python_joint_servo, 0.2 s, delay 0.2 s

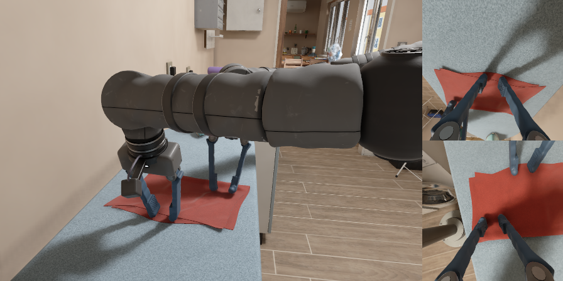R joints 73 10 -75 68 -121 88 -64, 607 79 899, 0 41 -91, 100 2 1, 28. L joints 82 26 -87 47 -106 94 -100, 700 210 898, 0 -31 -95, 100 0 0, 28. Camera 479 666 1223, 25 -91 -33, -96 -27 2
right.servo_j([1.271, 0.180, -1.317, 1.184, -2.118, 1.541, -1.119])
right.gripper.move(0.028)
left.servo_j([1.432, 0.455, -1.526, 0.815, -1.844, 1.637, -1.747])
left.gripper.move(0.028)

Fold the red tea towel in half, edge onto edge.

right.servo_j([1.274, 0.194, -1.330, 1.175, -2.094, 1.554, -1.203])
left.servo_j([1.427, 0.453, -1.525, 0.812, -1.843, 1.631, -1.747])
